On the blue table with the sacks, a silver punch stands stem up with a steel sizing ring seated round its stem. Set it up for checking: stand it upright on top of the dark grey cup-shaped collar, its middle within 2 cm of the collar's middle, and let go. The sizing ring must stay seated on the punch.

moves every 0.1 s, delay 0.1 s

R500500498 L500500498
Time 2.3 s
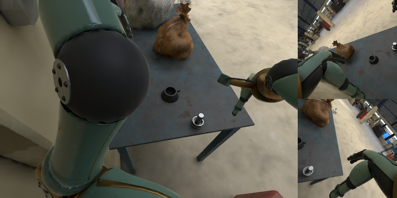C555 R564587311500600500558500582081t513490603i518589604m503589605e541526239 L480559335500600500442500418080t513510603i520411604m505411605e492525272

hold
Li501500500
Lm501500500
Li502500500m502500500
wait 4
L501500499
L506505501500501500500e500500501
L510510502e499499499
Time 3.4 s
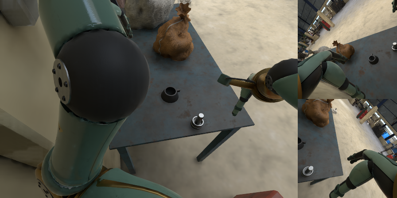C555 R564587311500600500558500582081t513490603i518589604m503589605e541526239 L481559335500600500442500418080t513510603i520411604m505411605e492525272

L507508501500501500500e496498498
Le492496497
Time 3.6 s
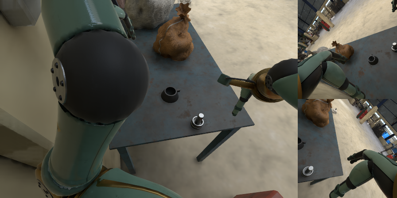C555 R564587311500600500558500582081t513490603i518589604m503589605e541526239 L483562336500600499441499419080t513510603i520411604m505411605e491524271

L504502499501501500500t500499500i500501500m500501500e493496497
L515514502501503500500e503501500
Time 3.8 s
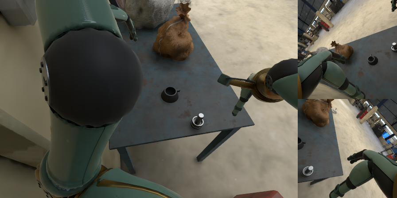C555 R564587311500600500558500582081t513490603i518589604m503589605e541526239 L483562336500600499441499419080t513510603i520411604m505411605e489523269

L528526504500505500500t500498501i500502501m500502500e509505504
L536532505500506500500i500501500e507504504
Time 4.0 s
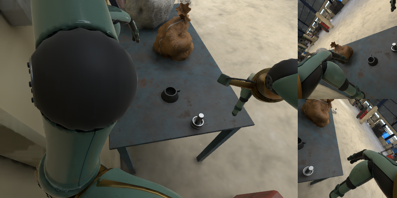C555 R564587311500600500558500582081t513490603i518589604m503589605e542526239 L488567337500600500439500421080t513509603i520412604m505411605e491524270

L539534504500508500500t500498501i500502501m500502500e506504506
L537533501501509500500m500502500e503503508
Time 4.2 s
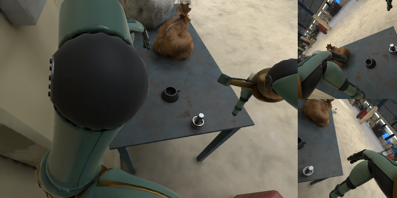C555 R564587311500600500558500582081t513490603i518589604m503589605e541526239 L496574339500600500435499424080t513508604i520413605m505412605e492525271

L535533499501509499500t500498501m500501500e497501511
L535532497500509499500t500493501i500501500m500502500e493499514
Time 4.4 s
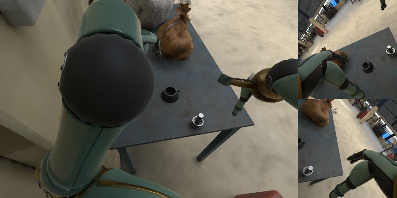C555 R564587311500600500558500582081t513490603i518589604m503589605e541526239 L504582339499600500429499429080t513507604i520415606m505414605e492525272

L537532495500509499500t500497500i500502500m500503500e494501518
L540533494501510499500t500494501m500504500e500506520
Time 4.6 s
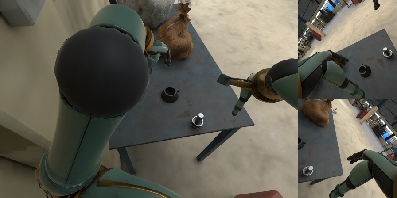C555 R563587311500600500558500582081t513490603i518589604m503589605e541526239 L512589339499600499425499434077t513505605i520416606m505414605e490525276

L541534493501510499500t500486502i500505501m500508500e503509524
L539533492500510499500t500499501i500501500m500502500e507512524
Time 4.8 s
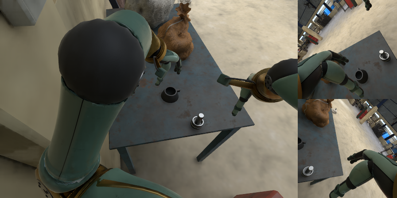C555 R564587311500600500558500582081t513490603i518589604m503589605e541526239 L521597337499600500420499440072t513502605i520417606m505417605e491527280

L537533490500510499500t500493501i500505501m500505500e512516522
L537533489501509499500t500507498i500501499m500499500e515520520
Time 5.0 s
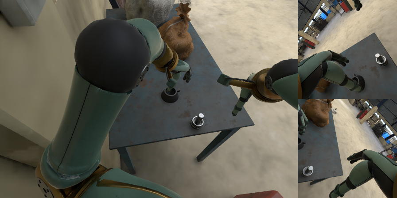C555 R564587311500600500558500582081t513490603i518589604m503589605e541526239 L529604336499600499416499446065t513497607i520419606m505420605e494530284

L537532489501508500500t500502500i500501500m500504500e516523520
L536532488500508500500t500489500i500506500m500509499e513525522
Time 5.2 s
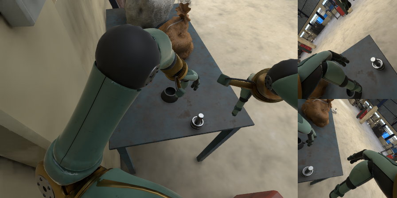C555 R563587311500600500558500582081t513490603i518589604m503589605e541526239 L537611334499600500412499452064t513498606i520421606m505421605e497534287

L533532489500507499500t500502498i500500499m501500500
L527528490500505499500m500497500
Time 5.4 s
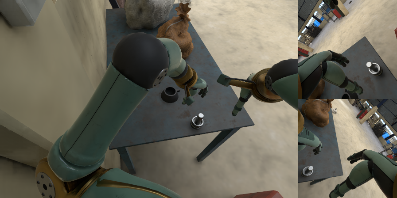C555 R563587311500600500558500582081t513490603i518589604m503589605e541526239 L545619331499600500410499457056t513493607i520424606m505426605e500540292

L521524490501504499500t500508498i500497499
L514518491
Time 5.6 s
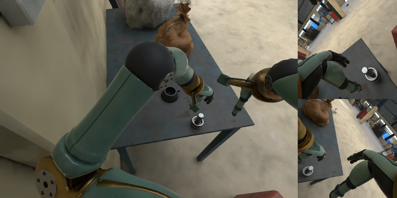C555 R563587311500600500558500582081t513490603i518589604m503589605e540526238 L551625329499600500408499460063t513498605i520422605m506422605e502544293

L508512493t500501500
L503506496500500499500
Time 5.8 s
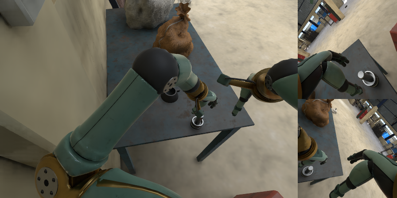C555 R563587311500600500558500582081t513490603i518589604m503589605e540526238 L553628328499600500408499461066t513500605i520421605m505422605e503546294

hold
hold
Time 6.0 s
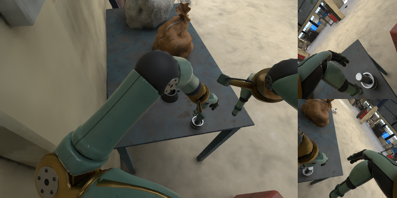C555 R563587311500600500558500582081t513490603i518589604m503589605e540526238 L554629328500600500408500461066t513500605i520421605m505422605e503546295

hold
hold
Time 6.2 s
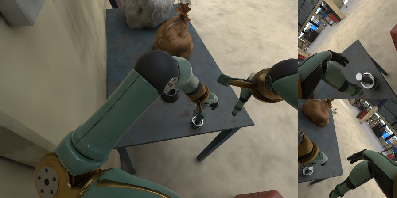C555 R563587311500600500558500582081t513490603i518589604m503589605e541526238 L554629328500600500408500461066t513500605i520421605m505422605e503546295

hold
L498501496
hold
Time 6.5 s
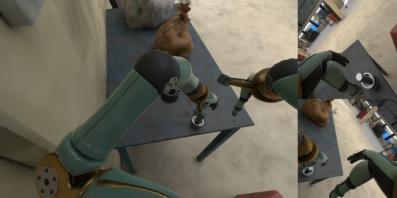C555 R563587311500600500558500582081t513490603i518589604m503589605e540526239 L554629327500600500408500461066t513500605i520421605m505422605e503546295

hold
L498501498
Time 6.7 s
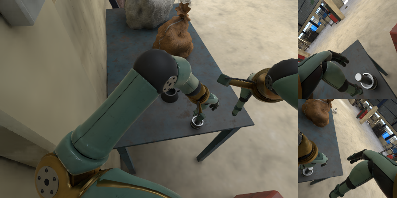C555 R563587311500600500558500582081t513490603i518589604m503589605e541526239 L554629327500600500408500461066t513500605i520421605m505422605e503546295

L499506499
L500513499t500496500i500503500m500503500
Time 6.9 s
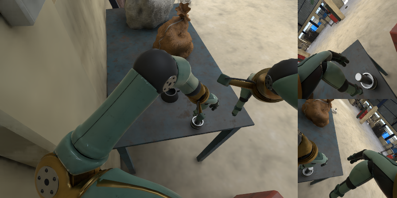C555 R563587311500600500558500582081t513490603i518589604m503589605e541526239 L554630327500600500408500461066t513500605i520421605m505422605e503547296

L500520499t500493500i500505500m500504500
L499524499t500497500
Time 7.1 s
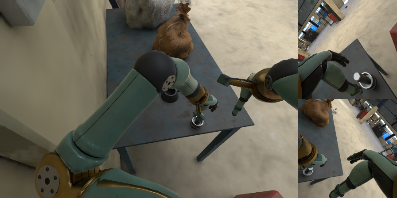C555 R563587311500600500558500582081t513490603i518589604m503589605e541526239 L555634328500600500408500461061t513497605i520424605m505424605e502550299

L498524499t500496500i500505500m500505500e501521512
L497521497t500491500i500506500m500505500
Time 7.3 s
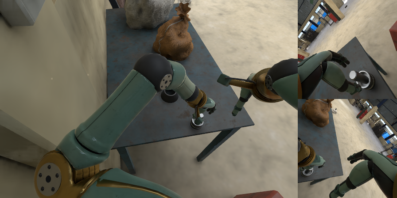C555 R563587311500600500558500582081t513490603i518589604m503589605e541526238 L555640328500600500408500461057t513495605i520426605m505426605e502555301

L498515496t500498500i500503500m500503500
L499509496t500492500i500505500m500504500
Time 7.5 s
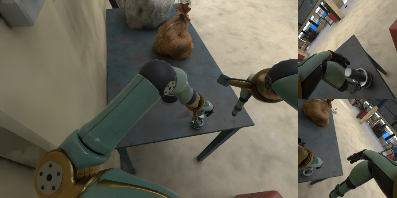C555 R563587311500600500558500582081t513490603i518589604m503589605e540526238 L554643328500600500408500461048t513491605i520430605m505429605e505557299

L499505497t500501500i501500500m500501500
hold
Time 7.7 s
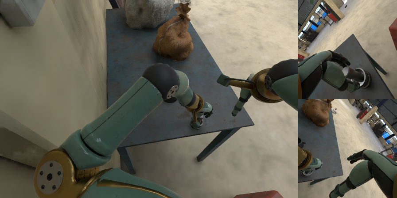C555 R563587311500600500558500582081t513490603i518589604m503589605e540526239 L554644328500600500408500461045t513489605i520432605m505431605e505558300

Li500498500
hold
hold
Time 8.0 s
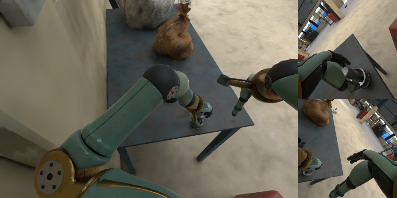C555 R563587311500600500558500582081t513490603i518589604m503589605e540526238 L554645328500600500408500461049t513491605i520430605m505430605e506558299

hold
L498500496
hold
